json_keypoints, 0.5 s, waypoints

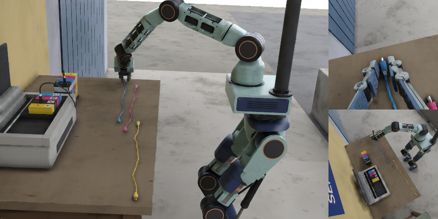R 576 -474 29, 3 -74 -67, -100 -4 0, 21. Base. Camera 370 1741 737, 0 -93 -37, -100 -1 4
{"arm": {"points": [572.4, -384.8, 109.2, 596.5, -472.9, 28.7, 555.8, -474.4, 28.6]}, "base": [0.0, 0.0, 0.000]}

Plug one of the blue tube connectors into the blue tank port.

{"arm": {"points": [572.7, -382.9, 102.2, 596.8, -470.9, 21.7, 556.1, -472.5, 21.5]}, "base": [-0.2, -0.3, 0.000]}
